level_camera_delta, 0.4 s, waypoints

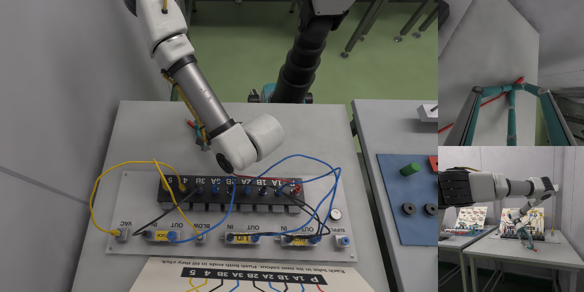R -72 642 360, -52 72 46, 30 -35 89, 0, tips 0 -3 200, 4 5 200, -5 6 200. Base. Camera 654, -1 90 43, 100 1 0

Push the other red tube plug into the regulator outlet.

R500501501500500500533t500522490i474483486m527482486 B500500500
